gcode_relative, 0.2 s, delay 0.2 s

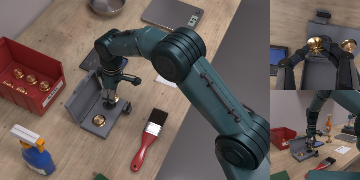R 541 209 53, -2 2 -100, -84 54 3, 23, tips 0 -18 122, 10 20 123, -10 19 123. Camera 9 331 891, 52 -19 -83, -31 -95 3

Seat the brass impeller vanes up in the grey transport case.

G91 G1 X-4.1 Y3.8 Z0.1 A0.0 B0.0 C0.0 S8.3
